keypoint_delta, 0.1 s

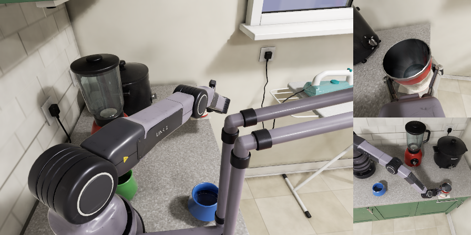R 80 546 905, -34 42 84, 93 0 38, 71. Camera 610, -3 57 82, 100 5 0

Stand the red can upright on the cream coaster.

R499501500509500503491501496
